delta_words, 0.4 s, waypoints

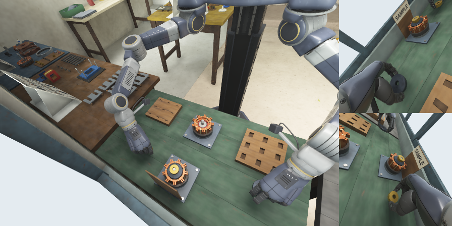R -192 583 290, 0 100 0, 52 1 -85, 16, tips 15 24 124, 15 67 125, 6 45 63, -10 43 56, -22 41 52. L 207 573 115, 0 100 0, 84 0 54, 52, tips 16 -14 124, 23 -81 125, 6 -81 125, -10 -43 56, -22 -42 51. Base. Camera 1441, -13 77 63, 99 17 0

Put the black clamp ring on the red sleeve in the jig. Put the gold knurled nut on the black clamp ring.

R right 52 up 36 away 76 cw 6 close 15t500508498i500492498m500500500r500500500l500500500 L left 70 up 46 away 133 tipaway 0 close 15t500491499i500504499m500505499r500500500l500500500 B500500500
